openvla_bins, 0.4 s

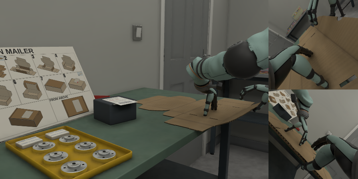R 450 53 1003, -53 70 49, -64 -70 31, 53, tips 13 4 105, 18 70 105, 4 70 105. L 303 85 1014, 2 98 21, -60 18 -78, 81, tips 13 11 103, 18 -89 104, 4 -90 106. Base. Camera 276, 0 -98 -18

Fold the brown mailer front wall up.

104 108 146 96 137 80 122 127 131 128 128 128 128 128 128 128 128 128 128 128 128 128 255 128 128 128 128 128 128 128 128 127 128 128 128
